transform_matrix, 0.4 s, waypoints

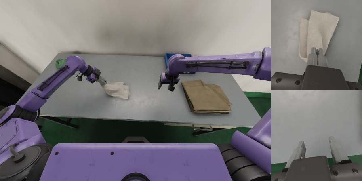R 463 -190 962, 9 0 -100, -1 -100 0, 60. L 526 228 926, 2 -50 -86, -100 -4 0, 5. Base. Head 0 57. Camera 120 0 1452, 54 0 -84, 0 -100 0
right matrix: 0.996 -0.006 0.090 0.463 -0.006 -1.000 -0.002 -0.190 0.090 0.001 -0.996 0.962; gripper: 0.060
left matrix: 0.029 -0.999 0.019 0.526 -0.863 -0.035 -0.505 0.228 0.505 -0.002 -0.863 0.926; gripper: 0.005
base: 0.000 0.000 0.000
head: 0.000 1.000

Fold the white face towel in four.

right matrix: 0.996 -0.019 0.082 0.464 -0.019 -1.000 -0.003 -0.191 0.082 0.002 -0.997 0.962
left matrix: 0.030 -0.999 0.018 0.524 -0.882 -0.035 -0.469 0.290 0.469 -0.002 -0.883 0.878; gripper: 0.007
base: -0.001 0.000 0.000
